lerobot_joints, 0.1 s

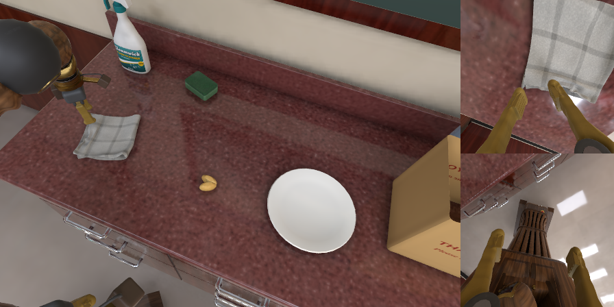R joints 154 2 58 113 -28 -58 71, 299 19 1143, 0 -1 -100, 0 -100 1, 100. L joints 113 18 -59 95 67 -52 82, 310 614 928, 0 2 -100, 2 -100 -2, 36. Torso joints 442. Camera 443 -20 1574, 25 47 -85, 92 -39 6
{"right_j1.pos": 154.3, "right_j2.pos": 2.1, "right_j3.pos": 58.2, "right_j4.pos": 113.0, "right_j5.pos": -28.5, "right_j6.pos": -57.6, "right_j7.pos": 71.3, "right_grip.pos": 100, "left_j1.pos": 113.2, "left_j2.pos": 18.4, "left_j3.pos": -59.0, "left_j4.pos": 94.6, "left_j5.pos": 67.1, "left_j6.pos": -51.7, "left_j7.pos": 82.1, "left_grip.pos": 36, "t1.pos": 442.2}

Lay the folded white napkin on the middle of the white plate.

{"right_j1.pos": 154.3, "right_j2.pos": 2.1, "right_j3.pos": 58.1, "right_j4.pos": 113.2, "right_j5.pos": -28.6, "right_j6.pos": -57.4, "right_j7.pos": 71.3, "right_grip.pos": 100, "left_j1.pos": 116.6, "left_j2.pos": 17.1, "left_j3.pos": -57.4, "left_j4.pos": 101.0, "left_j5.pos": 74.6, "left_j6.pos": -47.6, "left_j7.pos": 82.8, "left_grip.pos": 36, "t1.pos": 443.3}
